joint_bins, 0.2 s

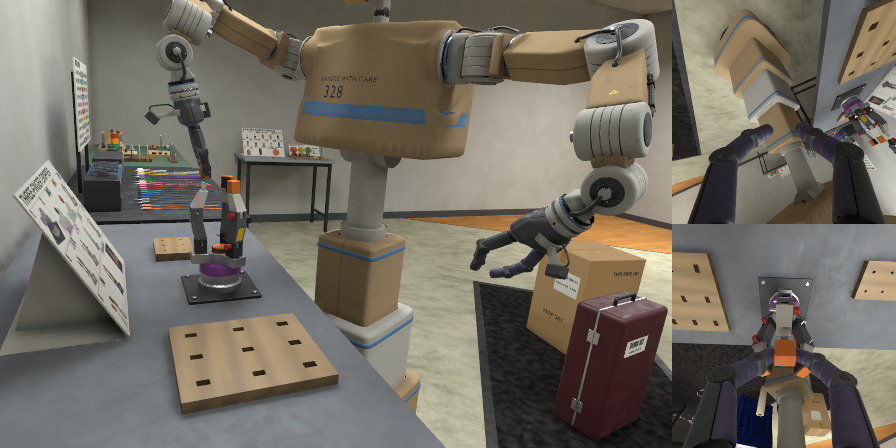R joints 109 14 -121 79 -66 38 -86, 402 -165 284, -23 12 -97, -47 -88 0, 17, tips 0 -16 145, 0 18 146. L joints 90 68 -128 72 -62 54 -133, 266 429 188, -19 -67 -72, 74 -57 34, 25, tips 0 21 146, 0 -20 147. Torso joints 664. Base. Camera 1002 649 422, -78 -58 -24, -61 79 8

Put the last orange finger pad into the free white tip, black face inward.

126 121 124 120 128 131 124 5 128 128 128 128 128 128 128 128 128 128 128 128 128 50 128 128 128 128 128 128 128 128 128 128
